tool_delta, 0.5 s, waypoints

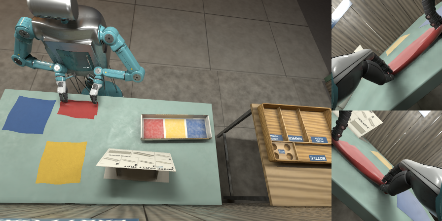R -571 1250 625, 5 89 -46, 10 -47 -88, 1, tips 16 36 124, 21 52 125, 4 51 125. L -372 1251 624, -5 88 -47, 9 47 88, 2, tips 16 -34 124, 21 -50 126, 4 -51 125. Base. Camera 2076, 11 90 42, 99 -13 0

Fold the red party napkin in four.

R500500500501500500534t499487501i500519501m500521500 L500500500498500500535t499514500i500478500m500479500 B500500500
